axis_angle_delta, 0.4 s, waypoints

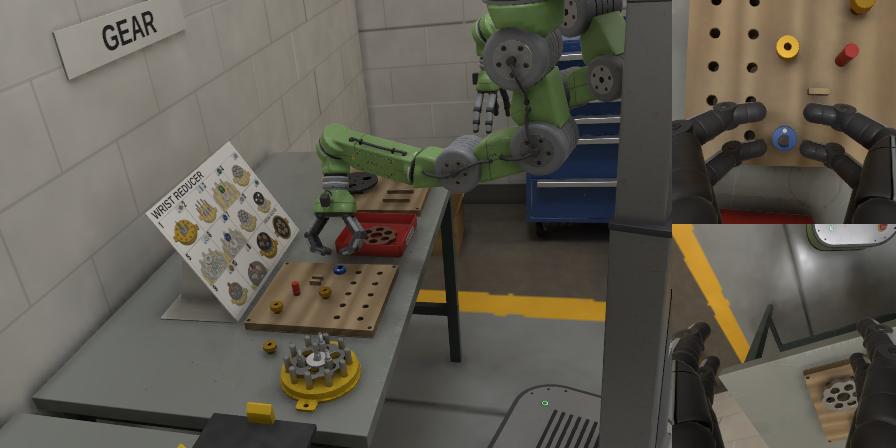R 377 -373 143, 0 0 -100, 0 100 0, 126, tips 18 -74 147, 18 74 147, -18 74 147, -18 -74 147. L 474 318 51, -15 45 -88, 95 30 -1, 29, tips 19 23 131, 18 -22 131, -18 -22 131, -18 22 131. Base. Camera -320 1328 761, 55 -71 -44, -82 -55 -14

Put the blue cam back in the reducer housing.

right position: 0.0 0.0 0.1
left position: 0.1 0.0 -4.5; rotation: -0.34 -0.68 -0.65 0.7; gripper: 2.9; thumb: 0.0 0.0 0.0; index: 0.0 0.0 0.0; middle: 0.0 0.0 0.0; ring: 0.0 0.0 0.0
base: 0.0 0.0 0.0
